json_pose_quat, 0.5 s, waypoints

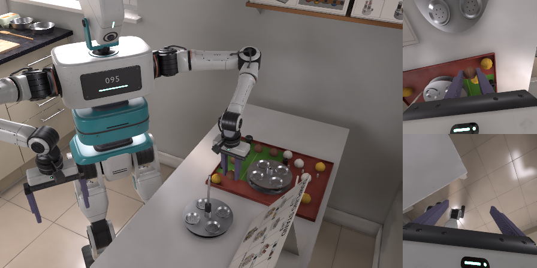R 409 -251 938, 0 0 -100, 1 -100 0, 128. L 387 352 846, -7 11 -99, -84 -55 0, 39. Base. Camera 1292 -236 1758, -74 37 -56, 44 90 2
{"right": {"position": [0.409, -0.251, 0.938], "rotation": [0.000, -1.000, -0.004, 0.001], "gripper": 0.128}, "left": {"position": [0.387, 0.352, 0.846], "rotation": [0.033, -0.878, 0.473, 0.059], "gripper": 0.039}, "base": [0.000, 0.000, 0.000]}

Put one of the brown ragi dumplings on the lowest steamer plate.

{"left": {"position": [0.445, 0.325, 0.909], "rotation": [0.028, -0.916, 0.396, 0.065], "gripper": 0.037}}
